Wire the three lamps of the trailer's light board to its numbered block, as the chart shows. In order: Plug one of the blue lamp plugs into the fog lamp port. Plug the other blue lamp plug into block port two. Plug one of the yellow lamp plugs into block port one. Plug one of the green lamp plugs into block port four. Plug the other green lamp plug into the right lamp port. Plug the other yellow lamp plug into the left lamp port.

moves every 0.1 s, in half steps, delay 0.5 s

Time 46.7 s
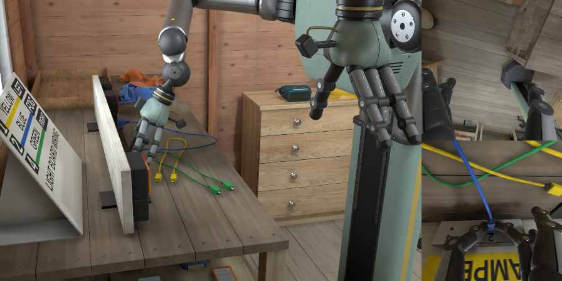C520 R451621575452586482534500406008t500485644i523577645m500511645r477577645e483523654 L551553422500600500459500591126t500576645i523399630m500426647r477399630e617458460

R504498501t500510496m500483492
R502500501t500501500m500499500
Rt500499500m500501500
hold
Rt500500499m500500499
Rt500499500i500502499m500501500r500502499
R503496502t500495500i500503499m500505500r500503499
R506490502t500492500i500514492m500509500r500514493
R510480503i500514492m500508500r500517491
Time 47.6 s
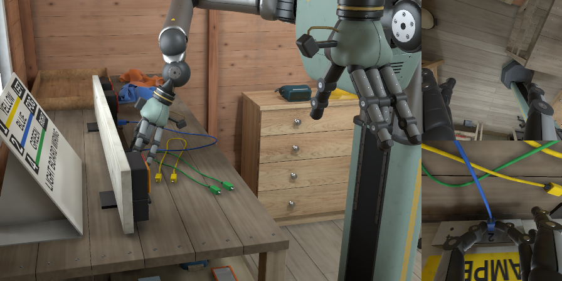C520 R451621575452586482534500406012t500483645i523577645m500513646r477577645e483523654 L551553422500600500459500591126t500576645i523399630m500426647r477399630e617458460

R515472507t500497501i500514492m500505501r500516490
R519468508i500513491r500511492
R518468507i500510492
R512480504i500507494r500506494
Rr500504496
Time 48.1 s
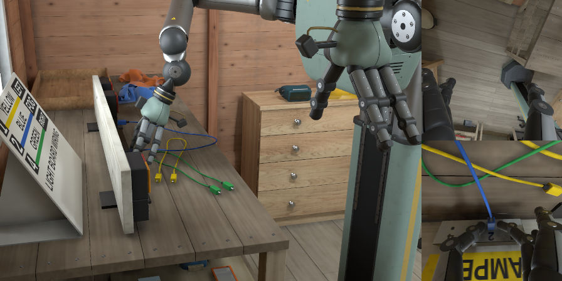C520 R452619575452586482535500406025t500477644i523588640m500520646r477589640e483522655 L551553422500600500459500591126t500576645i523399630m500426647r477399630e617458460

Ri500504496r500504497
Rr500502498
R503498500t500503500i500503497m500498500r500503497
R511494496500496500500t500503499m500496499e498492493
R519492492500492500500t500509497i500501499m500487496r500498501
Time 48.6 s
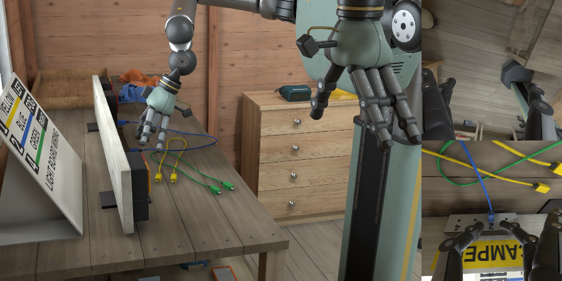C520 R455613577452586482534500406027t500477645i523599632m500522647r477599632e485520657 L551553422500600500459500591126t500576645i523399630m500426647r477399630e617458460

R524492489500486500500t500501500i500503497m500499500r500501499
R524492486500478500500t500506498i500502498m500492498r500499501
R521494483500472500500t500498501i500504496m500504502r500502498
R521498481500468500500i500504496
R518500481500466500500i500504496
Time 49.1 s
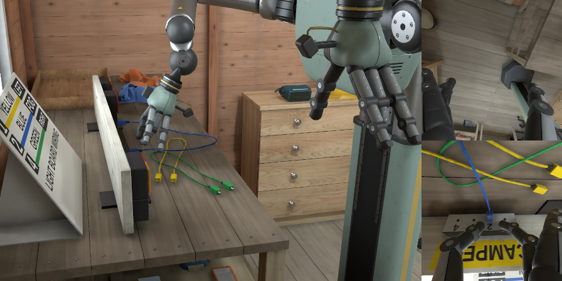C520 R457613576453586481537500407020t500480645i523599632m500517646r477601630e484518656 L551554422500600500459500591126t500576645i523399630m500426647r477399630e617458460

R513500480500466500500
R512502482500466500500
R509502482500466500500m500501500e505500509
R509502482498466499500i500504496r500500501
R509502479498466499500
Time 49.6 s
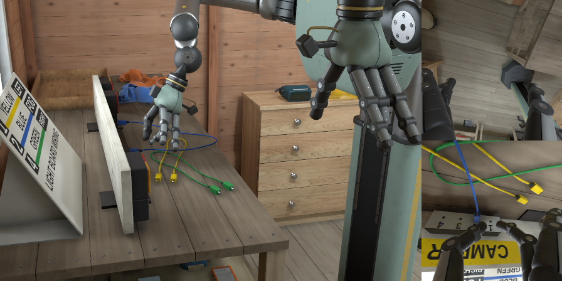C520 R462612570459586470560501420018t500481645i523598633m500517646r477602629e487520661 L551553422500600500459500591126t500576645i523399630m500426647r477399630e617458460

R509506479500466500500r500500501
R507506478500466500500
R505508478500466500500i500504496
R506510479500466500500r500501499
R506514479500468500500
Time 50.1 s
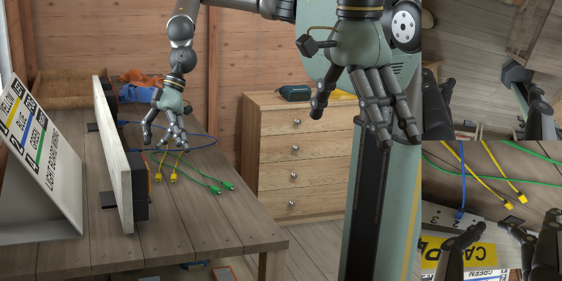C520 R465613564471586459582500443020t500480645i523598634m500518647r477603629e488521664 L551553422500600500459500591126t500576645i523399630m500426647r477399630e617458460

R506514479500468500500
R505516481500468500500e488498477
R504518483500472500500i500504497
R503520487500478500500
R505524491500484500500
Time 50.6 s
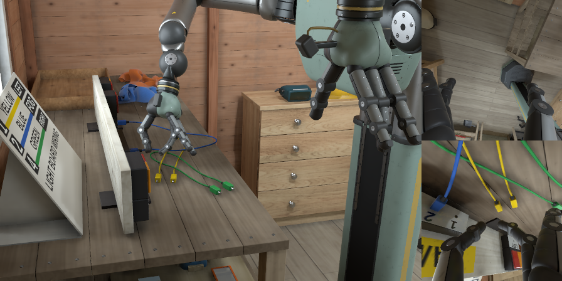C520 R467616558485587452596501471020t500480645i523597634m500518647r477601631e486523661 L551553422500600500459500591126t500576645i523399630m500426647r477399630e617458460

R505524497500492500500i500504496
R504520498
R503512500i500504497
Ri500502498
Ri500504496
